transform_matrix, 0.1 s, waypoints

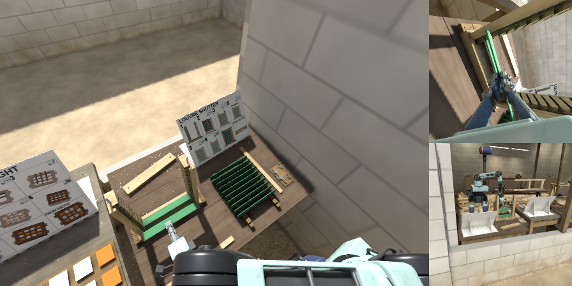R 479 315 142, 86 -1 -50, 50 -1 86, 4. Base. Camera 225 285 948, 50 -34 -79, -55 -83 1
matrix: 0.010 0.504 0.864 0.479 1.000 -0.011 -0.005 0.315 0.007 0.864 -0.504 0.142; gripper: 0.004
base: 0.000 0.000 0.000

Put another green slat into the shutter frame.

matrix: 0.008 0.506 0.863 0.479 1.000 -0.012 -0.002 0.314 0.009 0.863 -0.506 0.142; gripper: 0.000
